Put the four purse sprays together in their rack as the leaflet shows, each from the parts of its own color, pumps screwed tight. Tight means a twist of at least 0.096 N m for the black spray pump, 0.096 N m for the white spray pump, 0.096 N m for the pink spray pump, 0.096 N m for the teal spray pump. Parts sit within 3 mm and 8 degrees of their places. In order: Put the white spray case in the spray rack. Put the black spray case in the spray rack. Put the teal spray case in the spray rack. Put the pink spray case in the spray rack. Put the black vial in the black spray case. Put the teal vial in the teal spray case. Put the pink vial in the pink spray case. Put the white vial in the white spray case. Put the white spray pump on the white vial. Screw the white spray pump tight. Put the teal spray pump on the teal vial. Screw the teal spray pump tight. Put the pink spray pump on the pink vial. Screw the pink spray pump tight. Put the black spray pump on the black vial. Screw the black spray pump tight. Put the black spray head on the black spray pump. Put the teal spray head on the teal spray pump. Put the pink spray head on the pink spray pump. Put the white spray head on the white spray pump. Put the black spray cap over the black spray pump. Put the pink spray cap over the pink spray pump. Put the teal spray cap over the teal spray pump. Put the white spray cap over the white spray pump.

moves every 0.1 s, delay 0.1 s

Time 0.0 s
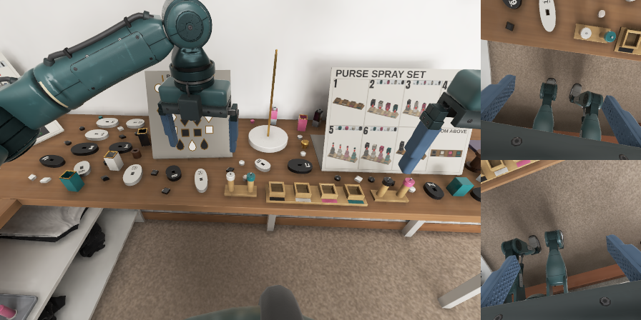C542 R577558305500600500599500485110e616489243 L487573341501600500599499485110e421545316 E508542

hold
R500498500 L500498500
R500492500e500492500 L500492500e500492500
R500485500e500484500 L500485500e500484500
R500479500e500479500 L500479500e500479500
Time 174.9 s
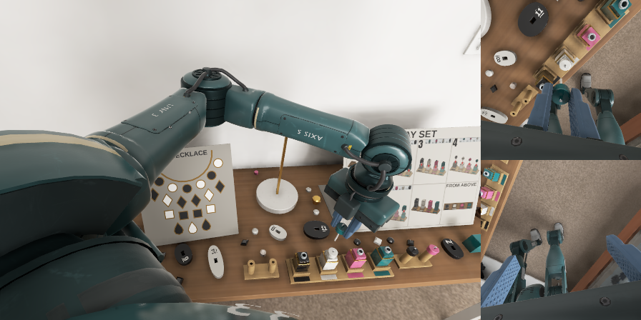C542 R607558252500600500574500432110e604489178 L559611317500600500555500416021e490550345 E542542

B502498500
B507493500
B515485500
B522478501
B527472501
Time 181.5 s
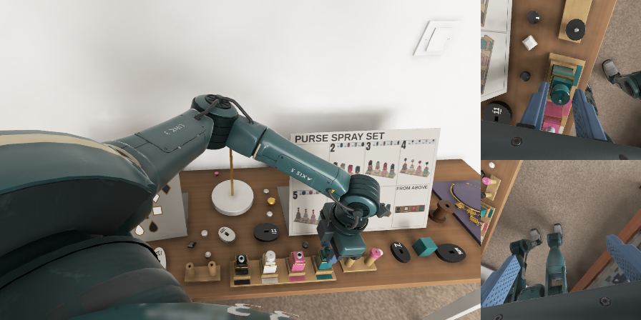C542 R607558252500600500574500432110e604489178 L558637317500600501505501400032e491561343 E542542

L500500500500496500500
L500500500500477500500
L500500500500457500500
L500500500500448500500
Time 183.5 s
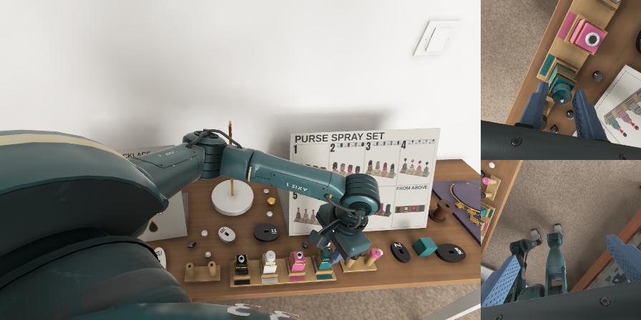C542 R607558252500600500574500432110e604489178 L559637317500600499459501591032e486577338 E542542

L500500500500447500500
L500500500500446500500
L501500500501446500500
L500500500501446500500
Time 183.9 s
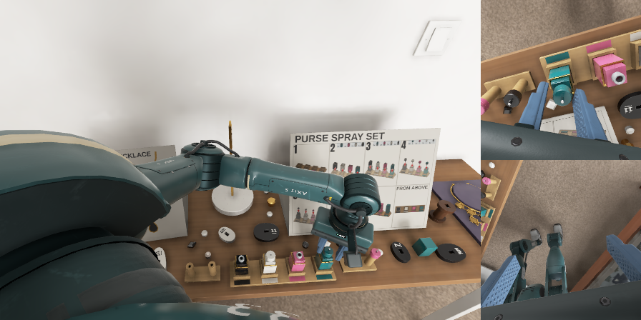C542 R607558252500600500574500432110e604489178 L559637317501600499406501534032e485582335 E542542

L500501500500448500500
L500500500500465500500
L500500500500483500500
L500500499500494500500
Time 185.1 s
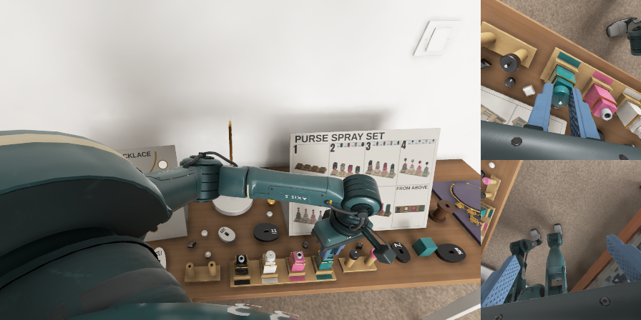C542 R607558252500600500574500432110e604489178 L559637316501600500405501469021e485587332 E542542

L500501500500542500500
L500501500500551500500
L500501501500553500500
L500501501500553500500
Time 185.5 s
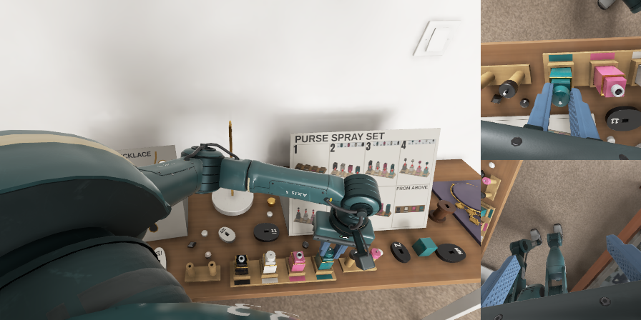C542 R607558252500600500574500432110e604489178 L559637316500600499408500540021e486582335 E542542

L500501501500554500500
L500501500500554500500
L501501500500553500500
L501501500500554500500
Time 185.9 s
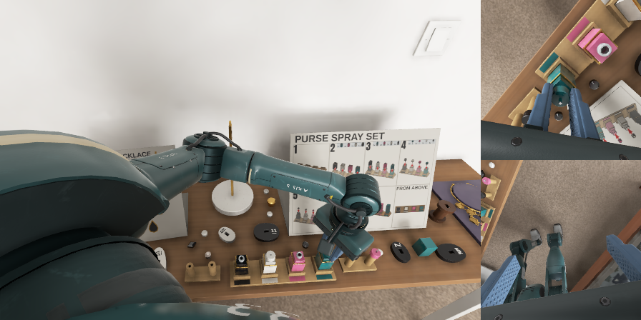C542 R607558252500600500574500432110e604489178 L558637317499600500465500594021e487577338 E542542

L500501500499554500500
L500501500499553499500
L500501500500554499500
L501501500500553500500
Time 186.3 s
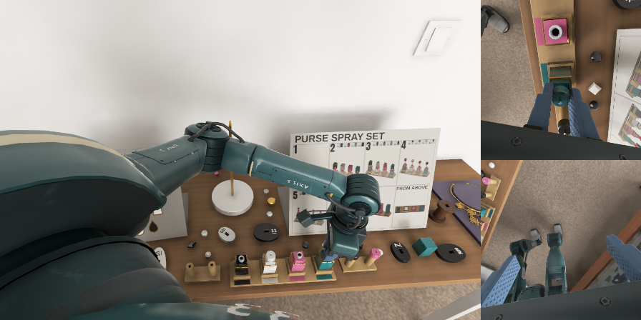C542 R607558252500600500574500432110e604489178 L558637317500600500544500590021e488572340 E542542

L501501500500553500500
L501501500500554500500
L500501500499554500500
L501501500499553500500
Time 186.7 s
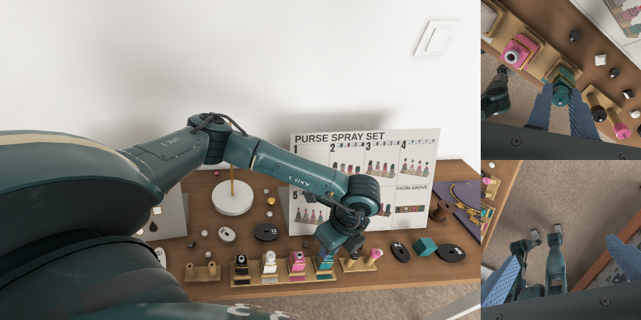C542 R607558252500600500574500432110e604489178 L558637317499600500592500540021e489569341 E542542

L500501500500554500500
L500501499500553500500
L500501499500553500500
L500501500499554500500
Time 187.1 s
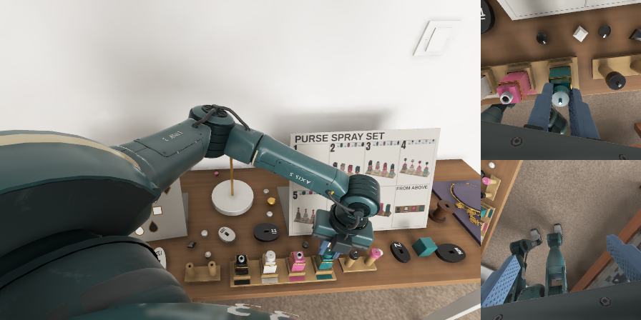C542 R607558252500600500574500432110e604489178 L558637317500600501588501452021e490564342 E542542

L500501500499553500500
L500501500499553500500
L500501499500553500500
L500501499500554500500
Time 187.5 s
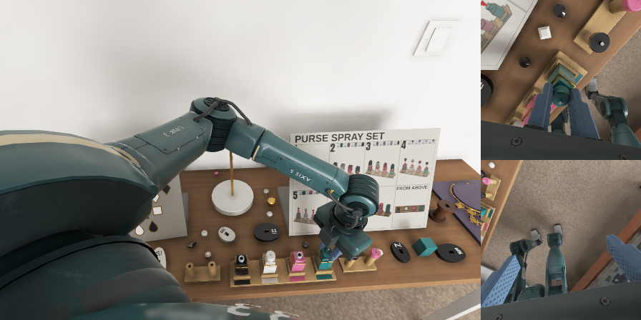C542 R607558252500600500574500432110e604489178 L559637317501600500527500404021e491561343 E542542

L500501500500549501500
L500501500500531501500
L500501500500511500500
hold
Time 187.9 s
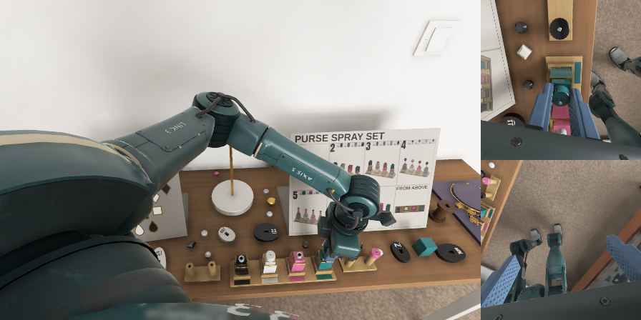C542 R607558252500600500574500432110e604489178 L559637317500600501479501402021e492559343 E542542

hold
L500501500499500500515
L500501500499500500511
L500500501500499500500
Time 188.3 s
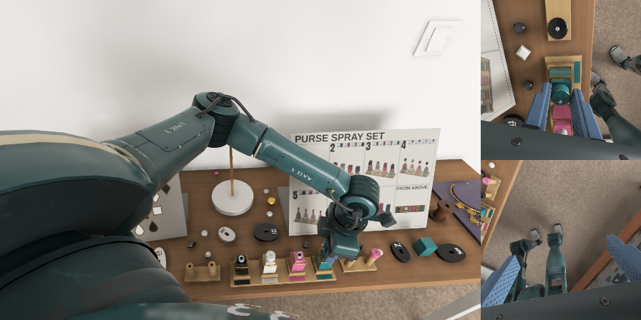C542 R607558252500600500574500432110e604489178 L559637316500600500479500402032e492560343 E542542

hold
L500499500500488500500
L500500500500466500500
L500500500500451500500
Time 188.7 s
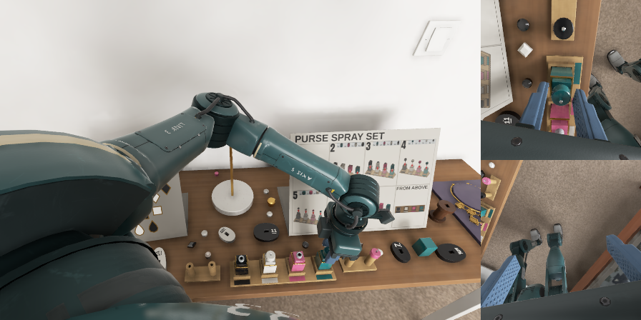C542 R607558252500600500574500432110e604489178 L559637317500600500503500400032e492560343 E542542

L500500500501447500500
L500500500501446500500
L500500499500445500500
L500500500500446499500
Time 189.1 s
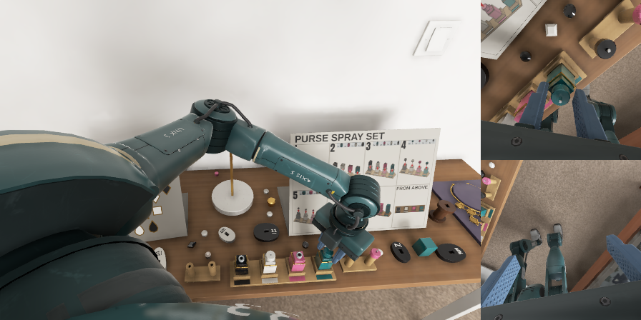C542 R607558252500600500574500432110e604489178 L558637317500600500568501426032e491563342 E542542

L500500500501447499500
L500500500500447500500
L501500500500446500500
L500501500500445500500
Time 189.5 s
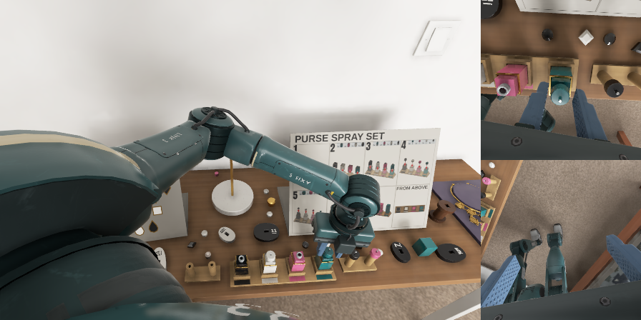C542 R607558252500600500574500432110e604489178 L559637317500600500600500498032e490566341 E542542

L500500499500446500500
L500500500501446500500
L500500500501446500500
L500500499500445500500
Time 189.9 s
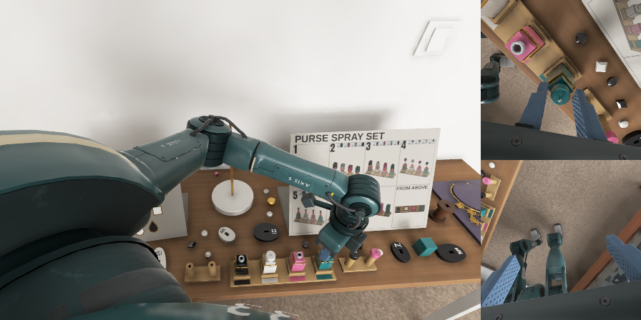C542 R607558252500600500574500432110e604489178 L559637317499600500570500572032e489570340 E542542

L500500500500446500500
L500500500501446500500
L500500500501447500500
L500500499501446499500
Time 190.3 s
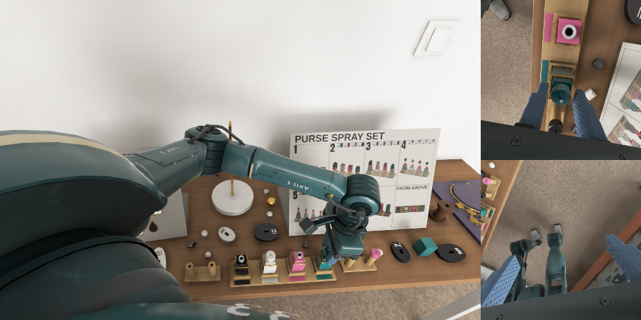C542 R607558252500600500574500432110e604489178 L559637317499600500495500600032e487575339 E542542

L500500500501446500500
L501500500500446500500
L501500500500446500500
L500500500500446500500
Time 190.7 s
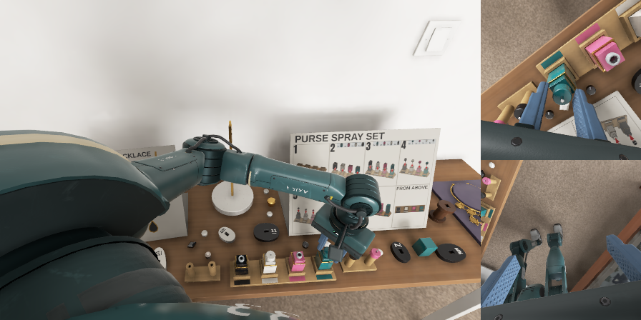C542 R607558252500600500574500432110e604489178 L559637316500600499418500557032e486581336 E542542

L500500500501446500500
L500500500501457500500
L500500499500474500500
L500500500500489500500
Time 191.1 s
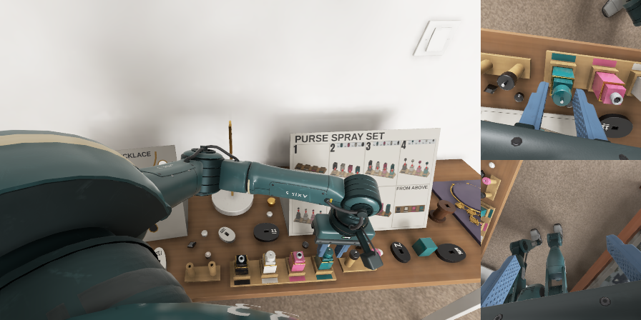C542 R607558252500600500574500432110e604489178 L559637317500600500400500497032e485585333 E542542

hold
hold
L500500500500500500468
hold
hold
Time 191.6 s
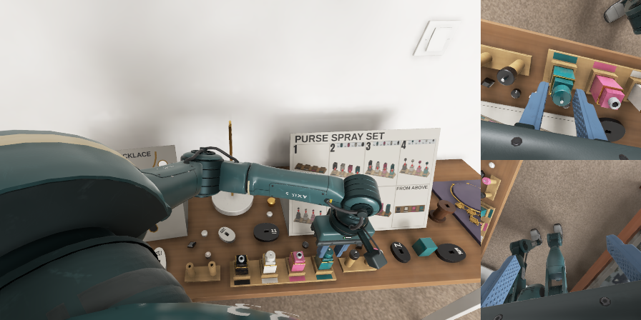C542 R607558252500600500574500432110e604489178 L559637317500600500400500494026e485585333 E542542

hold
L500500500500503500500
L500501500500521500500
L500501500500541500500
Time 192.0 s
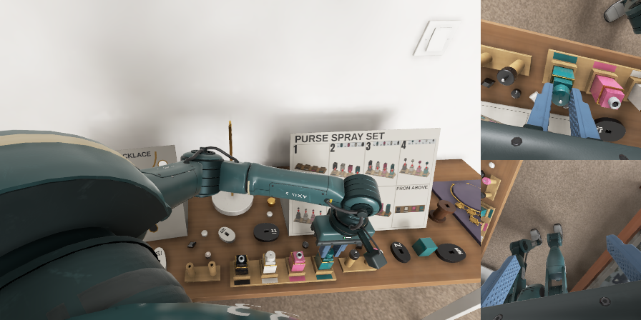C542 R607558252500600500574500432110e604489178 L559637317500600500400500496021e485585333 E542542

L500501500500549500500
L500501500499550500500
L500501500499550500500
L500501500500551500500
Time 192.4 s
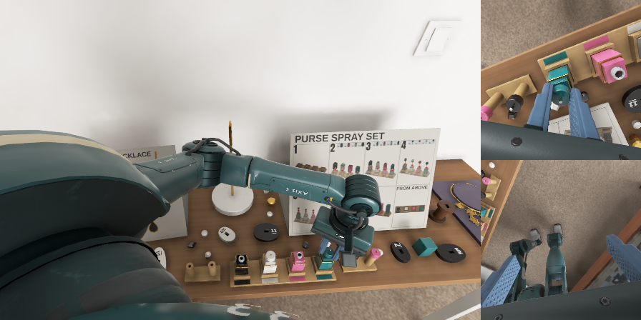C542 R607558252500600500574500432110e604489178 L559637317500600499420500560021e486580336 E542542

L500501500500551500500
L500501500500550500500
L500501500499550500500
L500501500499551500500
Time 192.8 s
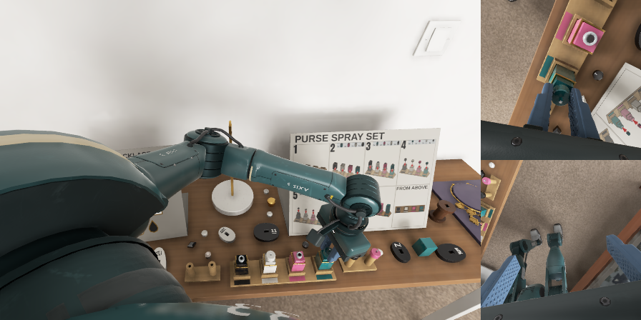C542 R607558252500600500574500432110e604489178 L558637317499600500483500599021e487576338 E542542

L501501500500551500500
L501501500500550500500
L501501500499551500500
L500501500499551499500
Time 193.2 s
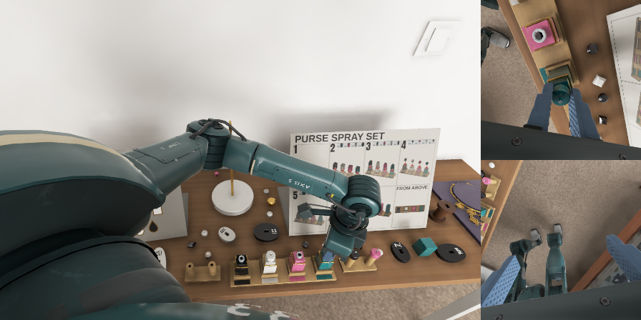C542 R607558252500600500574500432110e604489178 L558637317499600500556500583021e489571340 E542542

L500501500499551499500
L501501500500551500500
L501501500500550500500
L501501500500551500500
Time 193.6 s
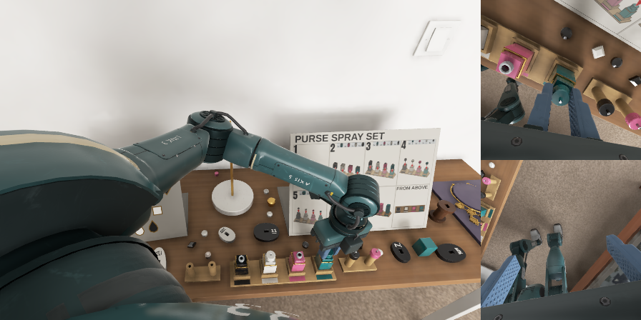C542 R607558252500600500574500432110e604489178 L558637317499600500598501521021e490568341 E542542

L500501500499551500500
L500501500499551500500
L500501500500551500500
L500501499500551500500
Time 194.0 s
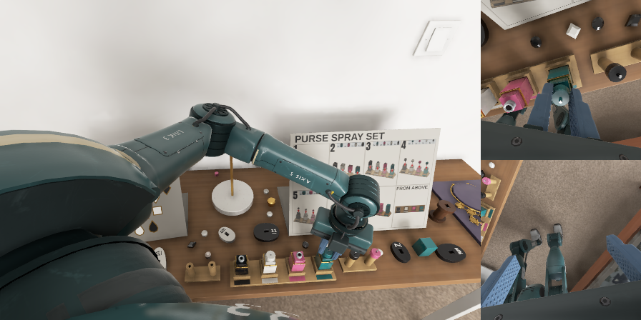C542 R607558252500600500574500432110e604489178 L559637317500600500580500440021e491563342 E542542

L500501500499551500500
L500501500499550500500
L500501500500550500500
L500501500500548500500
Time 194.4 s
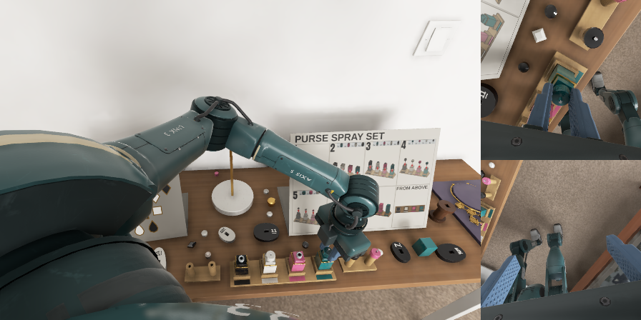C542 R607558252500600500574500432110e604489178 L559637317501600500516500401021e492560343 E542542

L500501500500530501500
L500501500500510501500
hold
hold
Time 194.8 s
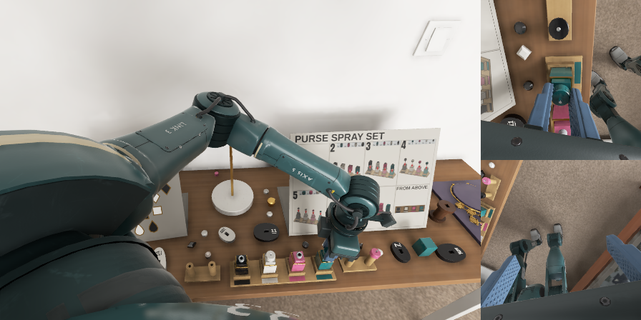C542 R607558252500600500574500432110e604489178 L559637317500600501479501402021e492559343 E542542

L500501500500499500515
L500501500500499500511
hold
hold
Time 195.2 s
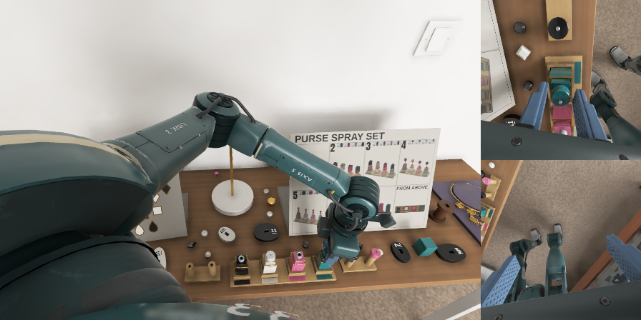C542 R607558252500600500574500432110e604489178 L559638317500600501479501402032e492560343 E542542

L500499500500496500500
L500499500500477500500
L500500500500457500500
L500500500500448500500
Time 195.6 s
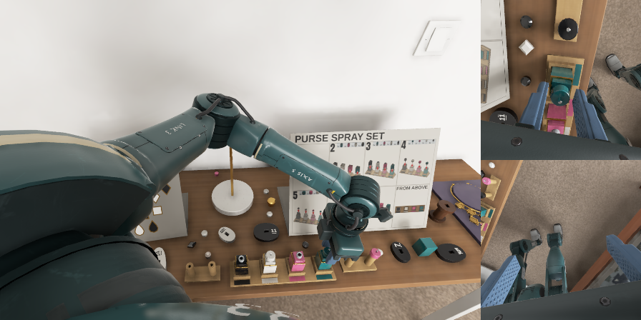C542 R607558252500600500574500432110e604489178 L559637316500600500513500401032e492561342 E542542

L500500500500447499500
L500500500501446499500
L499500500500445500500
L500500500500445500500
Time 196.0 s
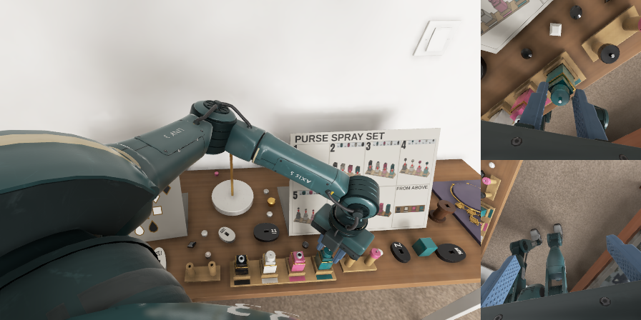C542 R607558252500600500574500432110e604489178 L559637317500600501574500433032e491563342 E542542

L500500500500446500500
L500500500501446500500
L500500500501446500500
L500500499500447500500
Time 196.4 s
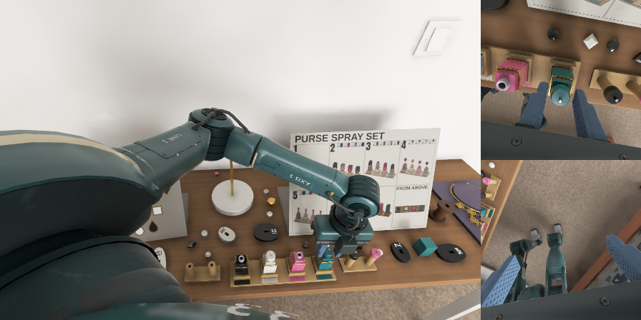C542 R607558252500600500574500432110e604489178 L558637317499600501600501509032e490567341 E542542

L500500500500446499500
L500500500501446500500
L500500499500446500500
L501500500500446500500
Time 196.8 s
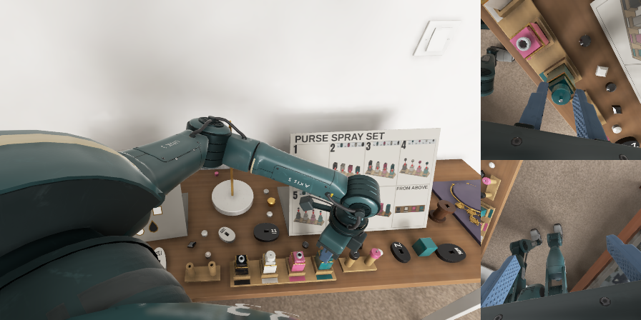C542 R607558252500600500574500432110e604489178 L558637316499600500562501579032e489571340 E542542

L500501500501446500500
L500500500501446500500
L500500499501446499500
L500500500500446499500
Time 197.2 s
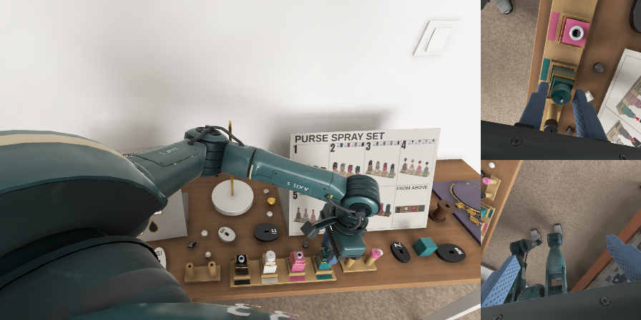C542 R607558252500600500574500432110e604489178 L559637317500600500485500599032e487575338 E542542

L500500500500445500500
L500500500500445500500
L501500500501447500500
L501500500501447500500
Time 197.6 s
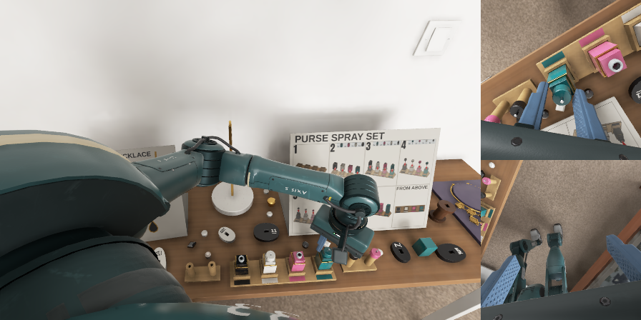C542 R607558252500600500574500432110e604489178 L558637317501600499417501556032e486580336 E542542

L500500500500449500500
L500500500500464500500
L500500500500482500500
L500501500500493500500
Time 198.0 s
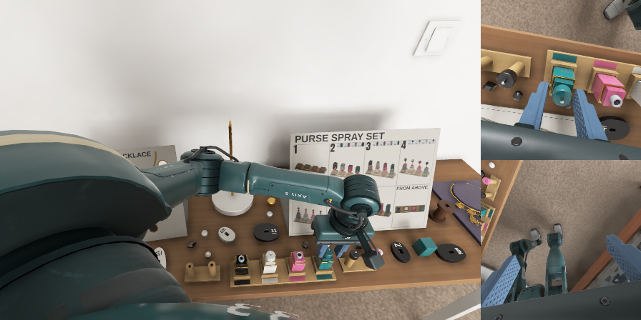C542 R607558252500600500574500432110e604489178 L559637317500600500400500496032e485585333 E542542

hold
L500500500
L500500499500501500468
hold
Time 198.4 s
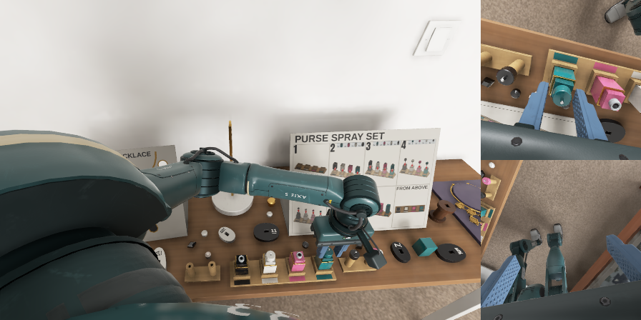C542 R607558252500600500574500432110e604489178 L559638317501600500400501494032e485585333 E542542

hold
hold
L500499500500503500500
L500500500500521500500
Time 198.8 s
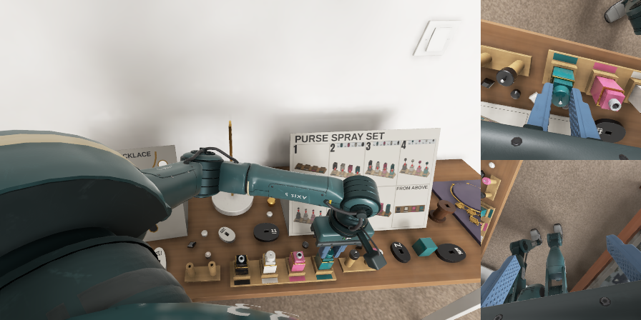C542 R607558252500600500574500432110e604489178 L559638316500600500400500495021e485585333 E542542

L500500500500540500500
L500501501500549500500
L500500501500550500500
L500500501500551500500
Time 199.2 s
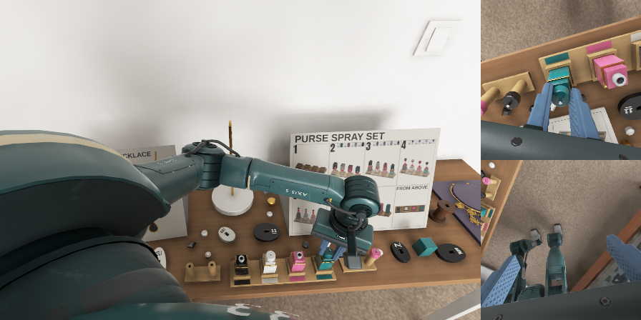C542 R607558252500600500574500432110e604489178 L559638317500600500420500559021e486580336 E542542

L500500500500551500500
L500500500500551500500
L500500500499551500500
L501501500499550500500
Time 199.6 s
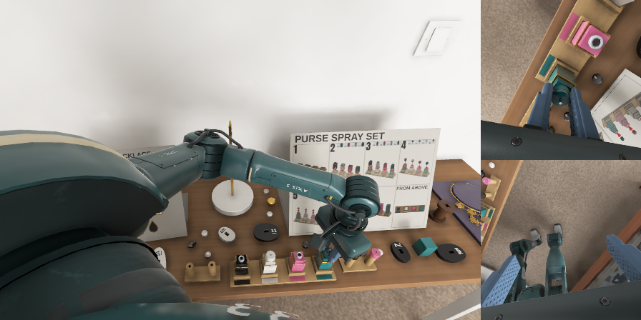C542 R607558252500600500574500432110e604489178 L558638316500600499484500599021e487576338 E542542

L501501500500550500500
L500500500500550500500
L500500500500551500500
L500501500499551500500
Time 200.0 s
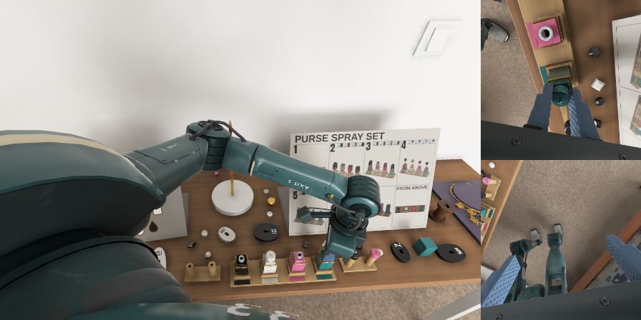C542 R607558252500600500574500432110e604489178 L558638317499600500556500583021e488571340 E542542

L501501500499551500500
L501501500499550500500
L500500500499551500500
L500500500500551499500
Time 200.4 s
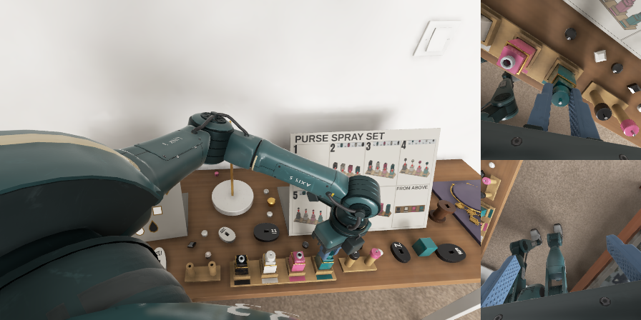C542 R607558252500600500574500432110e604489178 L559638317499600500595501530021e490569341 E542542

L500501500500551499500
L501500500499551500500
L501500500499550500500
L501500500500551500500
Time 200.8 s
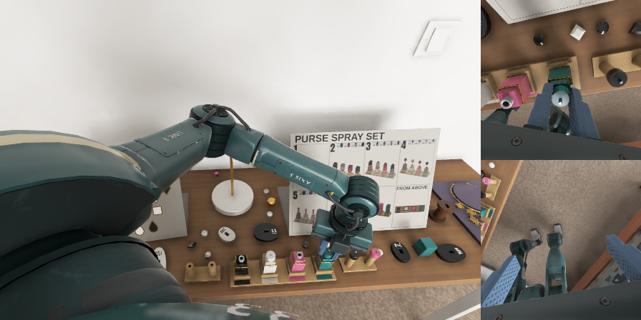C542 R607558252500600500574500432110e604489178 L559638317500600500590501456021e490565342 E542542

L500500500500551500500
L500500500500551500500
L500500500499551500500
L500501500499550500500
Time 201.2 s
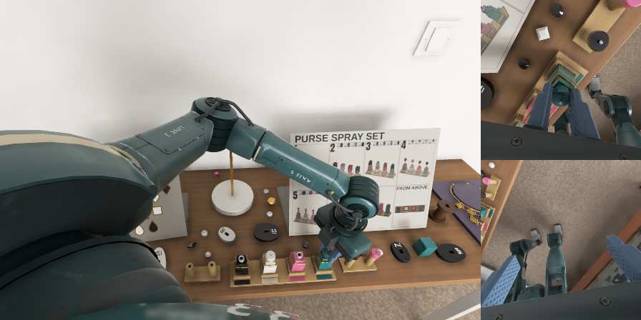C542 R607558252500600500574500432110e604489178 L559638317500600501533501406021e491562342 E542542

L500500500500547500500
L500500500500529500500
L500500500500510500500
hold
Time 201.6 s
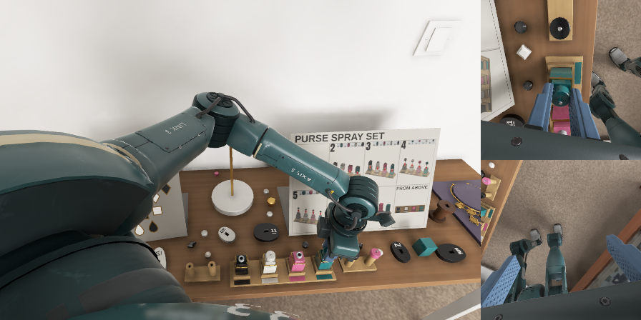C542 R607558252500600500574500432110e604489178 L559638317500600500480501402021e492560343 E542542

hold
L500500500500500500514
L500500500500500500511
hold
hold
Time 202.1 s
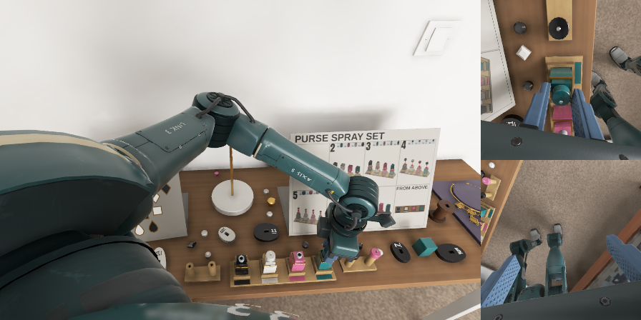C542 R607558252500600500574500432110e604489178 L559638317501600501479501402032e492559343 E542542

L500500500500488500500
L500500500500466500500
L500500500500451500500
L500500500500446500500
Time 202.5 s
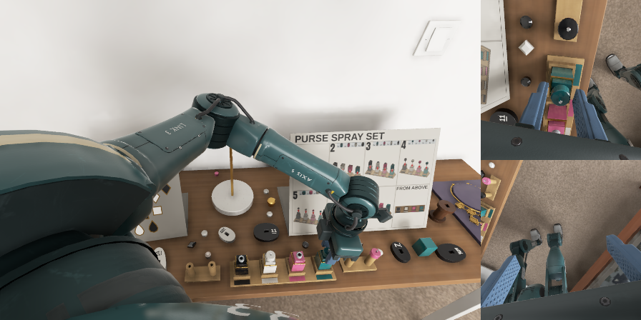C542 R607558252500600500574500432110e604489178 L559638317500600501503501400032e492560343 E542542

L500500500500445500500
L500500500500446500500
L500500500501446500500
L500500500501446500500
